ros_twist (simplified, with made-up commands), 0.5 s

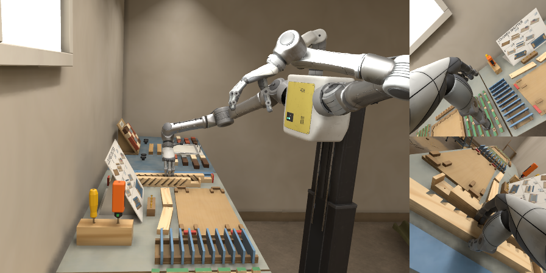R 588 -499 888, 0 1 -100, 12 99 1, 47, tips 13 19 134, 24 83 136, 6 83 135, -11 83 131. L 498 322 1366, 0 0 -100, -98 21 0, 104, tips 9 10 133, 25 -112 135, 6 -113 135, -11 -113 131. Base. Camera 977 1387 1475, -29 -94 -18, -96 28 6

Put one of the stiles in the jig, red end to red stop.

right_twist: {linear: {x: 0.001, y: 0.000, z: -0.014}, angular: {x: 0.00, y: 0.00, z: 0.00}}
right_gripper: {position: 0.047}
right_thumb: {thumb_x: 0.001, thumb_y: 0.002, thumb_z: 0.000}
right_index: {index_x: 0.000, index_y: 0.000, index_z: 0.000}
right_middle: {middle_x: 0.000, middle_y: 0.000, middle_z: 0.000}
right_ring: {ring_x: 0.000, ring_y: -0.004, ring_z: 0.000}
left_twist: {linear: {x: 0.000, y: -0.001, z: 0.001}, angular: {x: 0.00, y: 0.00, z: 0.00}}
left_gripper: {position: 0.104}
left_thumb: {thumb_x: 0.000, thumb_y: 0.000, thumb_z: 0.000}
left_index: {index_x: 0.000, index_y: 0.000, index_z: 0.000}
left_middle: {middle_x: 0.000, middle_y: 0.000, middle_z: 0.000}
left_ring: {ring_x: 0.000, ring_y: 0.000, ring_z: 0.000}
cmd_vel: {linear: {x: 0.000, y: 0.000}, angular: {z: 0.000}}
